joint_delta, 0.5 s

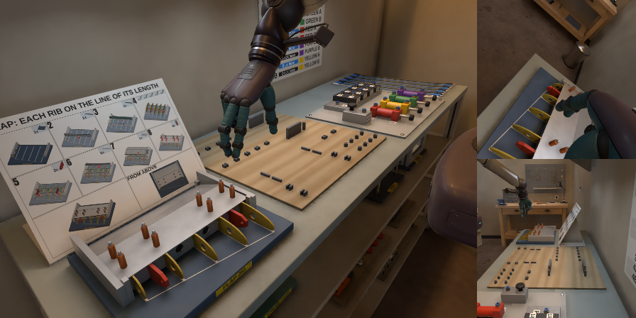R joints 33 34 58 108 10 41 -81, 432 195 212, 0 -1 -100, -1 100 -1, 96, tips 15 -12 123, 24 106 124, 6 107 125, -10 40 66, -22 39 60. Torso joints 765. Base. Camera 76 590 444, 63 -62 -46, -72 -69 -7

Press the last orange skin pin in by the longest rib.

done
